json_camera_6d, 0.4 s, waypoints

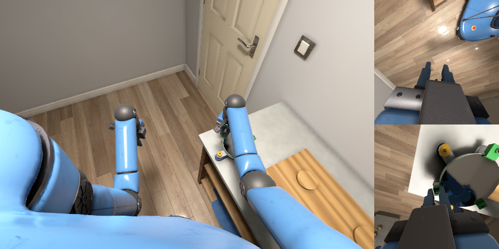R 186 41 881, 0 55 83, 83 47 -31, 16. L -225 76 856, 3 53 85, -21 83 -51, 30. Base. Camera 852, 0 -56 -83
{"right": {"position": [0.186, 0.041, 0.881], "rotation": [0.560, -0.691, 0.458, 0.829, 0.467, -0.308], "gripper": 0.016}, "left": {"position": [-0.225, 0.076, 0.856], "rotation": [0.977, 0.166, -0.135, -0.212, 0.833, -0.510], "gripper": 0.030}, "base": [0.000, 0.000, 0.000]}

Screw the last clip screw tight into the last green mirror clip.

{"right": {"position": [0.186, 0.042, 0.880], "rotation": [-0.312, -0.793, 0.523, 0.950, -0.260, 0.173], "gripper": 0.016}, "left": {"position": [-0.225, 0.076, 0.856], "rotation": [0.977, 0.166, -0.135, -0.212, 0.833, -0.510], "gripper": 0.030}, "base": [0.000, 0.000, 0.000]}
